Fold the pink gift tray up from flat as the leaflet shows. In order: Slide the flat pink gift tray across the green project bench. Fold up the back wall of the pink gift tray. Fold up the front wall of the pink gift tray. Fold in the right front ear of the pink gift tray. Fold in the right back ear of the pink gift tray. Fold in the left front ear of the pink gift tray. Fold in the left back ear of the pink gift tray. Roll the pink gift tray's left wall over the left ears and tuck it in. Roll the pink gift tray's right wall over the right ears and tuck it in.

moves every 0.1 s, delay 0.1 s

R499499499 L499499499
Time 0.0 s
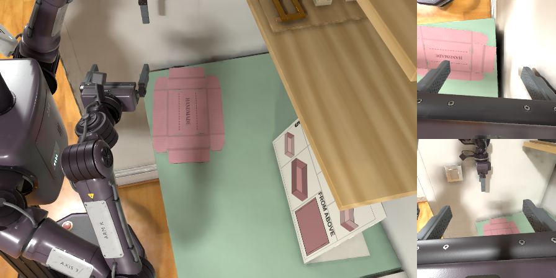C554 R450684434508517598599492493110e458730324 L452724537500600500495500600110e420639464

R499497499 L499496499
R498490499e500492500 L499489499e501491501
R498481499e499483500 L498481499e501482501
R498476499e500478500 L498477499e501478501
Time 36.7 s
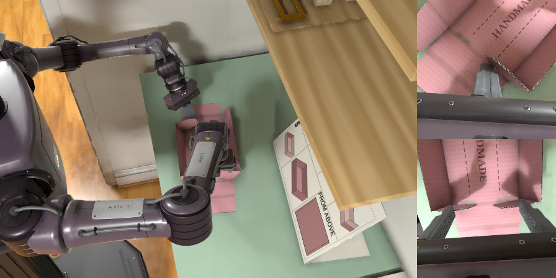C554 R503787426498597526600500509100e489688342 L490796475535585460423501436000e394736502

L484502464503514503500e512487505
L480503477503513503500e507490504
L486503489502509502500e504494502
L498500496e506497500
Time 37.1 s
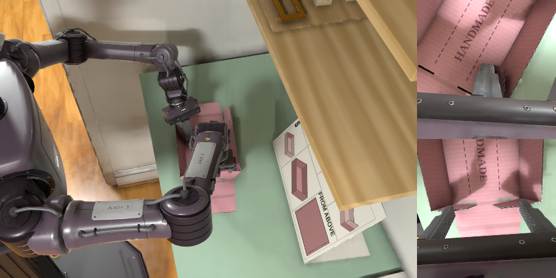C554 R503787426497597526600500509100e489688342 L484797462522588459412500453000e396732504

L516497500e519492497
L532491502499499500500e532483496
L536480508499494499500e527480498
L532472515498490498500
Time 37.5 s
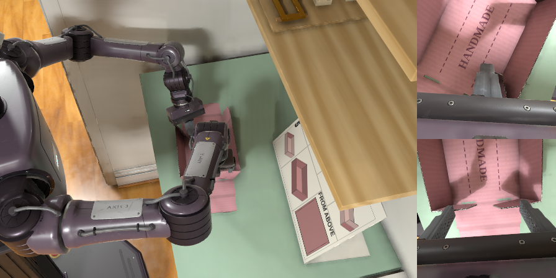C554 R503787426497597526600500509100e489688342 L493794463522588458412500453000e406726503

L531474521497488497500
L534481524497487497500
L536489526498487497500
L537495527498487497500
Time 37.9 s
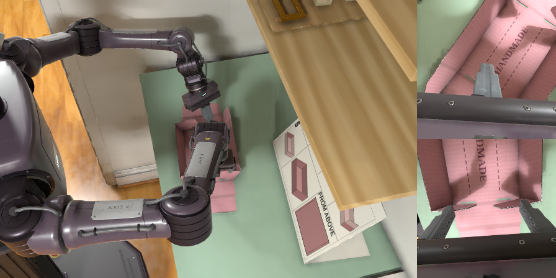C554 R503787426497597526600500509100e489688342 L507784472534585460422501437000e412722502

L538501524497488497500
L539505519497488497500
L535514509498487497500
L529523500498487497500
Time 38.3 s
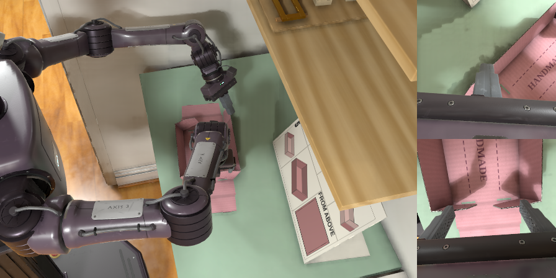C554 R503787426497597526600500509100e489688342 L524785482544582463435500424000e422720495

L517529497498487497500
L504530501498488498500
L487520515499491499500
L474507524500494499500
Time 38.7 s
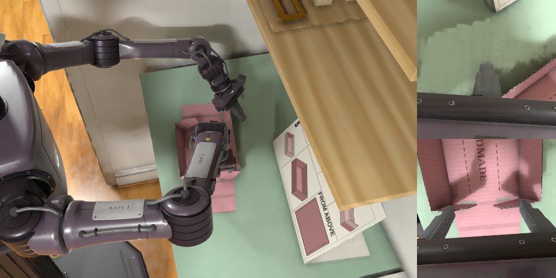C554 R503787426497597526600500509100e489688342 L530797483552579469450499413000e420726493

L463500512501495500500e458518522
L455500492501496501500
L455496478500496501500
L457493470500496501500
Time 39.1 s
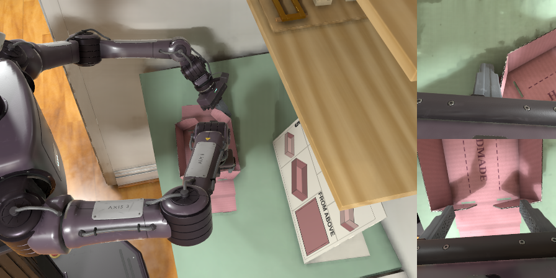C554 R503787426497597526600500509100e489689342 L513797486555580474457500410000e399733502

L479495463500496501500
L506499459500496501500
L522502465500496501500
L524503477501496501500
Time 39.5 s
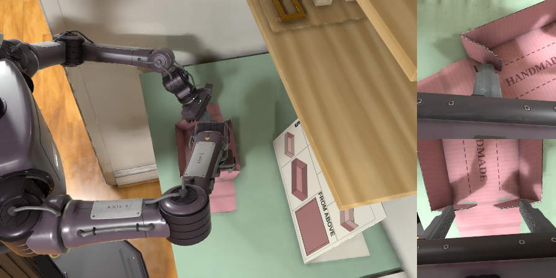C554 R503787426497597526600500509100e489689342 L508796470555580478463500407000e398736500

L516501488501497501500
L504500496
L488497502
L473493505
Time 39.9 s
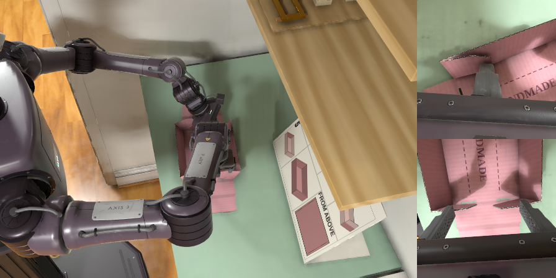C554 R503787426498597526600500509100e489689342 L513796466555581481467500406000e400737499

L472480513499497499500
L480467522499493498500e477492514
L491470533500491497500
L498482542500490497540
